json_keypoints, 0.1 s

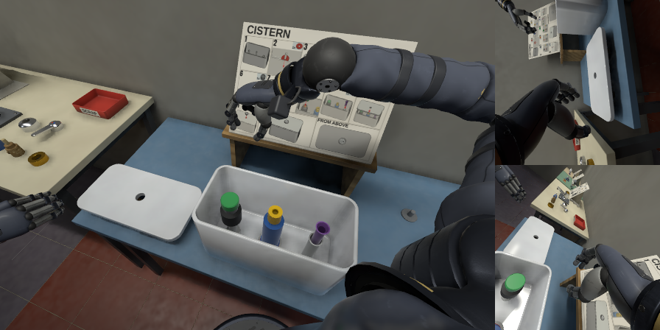R 468 -200 341, 15 8 -99, 85 49 17, 43, tips 15 18 124, 24 76 125, 6 76 125, -10 40 66, -22 39 60. L 577 305 176, 73 -16 -66, 10 99 -12, 65, tips 15 -6 124, 21 -86 126, 4 -87 126, -13 -87 122, -27 -87 110. Base. Head -26 49. Camera 120 -34 668, 59 -28 -76, -44 -90 0
{"right": {"points": [450.5, -210.0, 459.0, 441.4, -215.7, 335.3, 495.4, -184.4, 346.1], "thumb": [14.6, 17.6, 123.7], "index": [23.6, 75.9, 125.2], "middle": [6.2, 76.0, 124.9], "ring": [-10.1, 40.4, 65.9], "little": [-21.7, 38.8, 59.7]}, "left": {"points": [488.9, 323.6, 256.0, 581.0, 346.9, 171.2, 572.3, 262.7, 181.6], "thumb": [15.1, -6.5, 124.1], "index": [20.7, -86.4, 125.9], "middle": [3.9, -87.0, 125.6], "ring": [-12.6, -87.1, 121.9], "little": [-27.0, -87.3, 109.7]}, "base": [0.0, 0.0, 0.000], "head": [-0.452, 0.861]}

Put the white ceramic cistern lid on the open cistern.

{"right": {"points": [457.7, -207.0, 456.2, 444.7, -213.3, 332.5, 502.1, -181.4, 342.7], "thumb": [14.6, 14.7, 123.7], "index": [23.6, 79.0, 125.2], "middle": [6.1, 79.0, 124.9], "little": [-21.4, 38.8, 59.7]}, "left": {"points": [489.2, 323.9, 253.2, 582.6, 346.8, 169.6, 571.6, 262.7, 177.8], "middle": [3.8, -86.8, 125.6], "ring": [-12.6, -86.9, 121.9], "little": [-27.0, -89.4, 108.9]}, "head": [-0.449, 0.861]}
